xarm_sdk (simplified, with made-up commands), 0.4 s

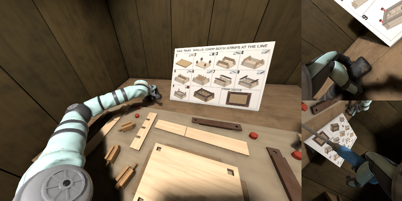R 590 -167 255, 97 -15 -19, 18 97 15, 0, tips 8 22 101, 16 29 63, 5 29 58. L 655 427 8, 29 8 -95, -92 -27 -30, 19, tips 13 -7 92, 18 -38 96, 5 -40 94. Base. Head 37 25. Camera 198 56 401, 59 55 -59, 59 -79 -15
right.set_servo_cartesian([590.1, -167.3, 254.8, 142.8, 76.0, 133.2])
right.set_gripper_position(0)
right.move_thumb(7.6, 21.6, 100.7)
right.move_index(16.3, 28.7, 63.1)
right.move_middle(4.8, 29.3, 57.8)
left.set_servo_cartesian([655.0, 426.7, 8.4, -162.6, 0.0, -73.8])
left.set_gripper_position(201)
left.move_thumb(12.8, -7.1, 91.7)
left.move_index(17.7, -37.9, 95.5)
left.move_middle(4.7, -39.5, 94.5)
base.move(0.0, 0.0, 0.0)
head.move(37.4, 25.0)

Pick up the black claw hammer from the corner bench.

right.set_servo_cartesian([589.7, -167.2, 255.2, 143.1, 75.9, 133.5])
right.move_thumb(7.7, 21.7, 100.7)
right.move_index(16.6, 29.7, 60.0)
right.move_middle(4.7, 31.9, 55.1)
left.set_servo_cartesian([654.3, 426.9, 6.6, -162.2, -0.2, -73.8])
left.set_gripper_position(89)
left.move_thumb(12.9, -8.6, 91.6)
left.move_index(15.8, -24.4, 81.9)
left.move_middle(4.2, -31.3, 86.3)
head.move(37.3, 25.0)
